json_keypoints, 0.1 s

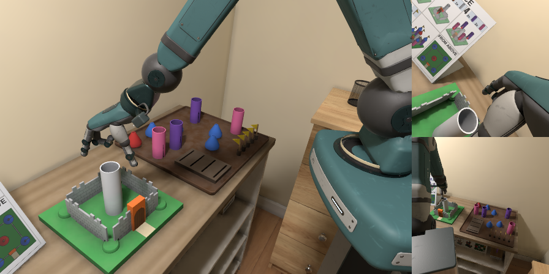R 593 -62 180, 2 3 -100, 98 -18 2, 72, tips 15 -12 123, 16 105 124, 6 43 74. Base. Camera 402 454 557, -4 -86 -51, -100 -1 9
{"arm": {"points": [590.9, -65.0, 300.4, 548.4, -53.5, 179.7, 638.5, -70.3, 181.2], "thumb": [15.4, -12.3, 123.0], "index": [15.7, 105.4, 123.8], "middle": [6.3, 43.3, 74.4]}, "base": [0.0, 0.0, 0.000]}

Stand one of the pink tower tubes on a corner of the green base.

{"arm": {"points": [586.6, -91.1, 300.6, 552.4, -63.4, 182.5, 624.4, -89.4, 180.4], "thumb": [15.4, -1.3, 124.5], "index": [15.7, 92.4, 125.3], "middle": [6.3, 43.3, 74.2]}}
